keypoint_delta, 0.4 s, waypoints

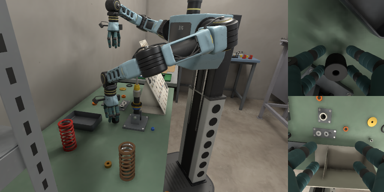R -184 122 1066, 0 100 0, 9 0 100, 57, tips 19 -36 131, 19 37 131, -19 37 131, -19 -37 131. L -160 459 747, 0 100 0, -49 0 87, 30, tips 19 23 131, 19 -23 131, -19 -26 132, -19 25 132. Base. Camera 511, 1 40 92, 100 -3 0

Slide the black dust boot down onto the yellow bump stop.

R500500500499500496500500505t500500500i500500500m500500500r500500500 L500497500497500504502500496t500500500i500500500m500508498r500492498 B500500500
